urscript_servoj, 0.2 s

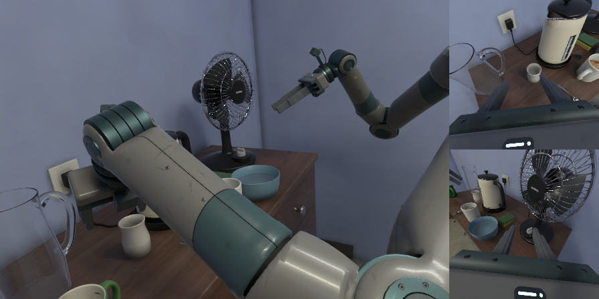R joints 35 34 -17 136 -130 83 19, 607 -144 200, 69 54 -48, 60 -80 -4, 48. L joints 29 63 -4 96 -100 75 -17, 666 522 151, 63 -32 -71, -45 -89 0, 86. Torso joints 681. Camera 194 857 428, 51 -80 -32, -85 -51 -11
servoj([0.6117, 0.5860, -0.2937, 2.3700, -2.2620, 1.4485, 0.3342]) # right
rq_move(159) # right
servoj([0.5122, 1.0909, -0.0718, 1.6821, -1.7529, 1.3101, -0.2946]) # left
rq_move(84) # left
set_torso([0.681])

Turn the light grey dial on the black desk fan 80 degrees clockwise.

servoj([0.6094, 0.5270, -0.4003, 2.2597, -2.3967, 1.4576, 0.3140]) # right
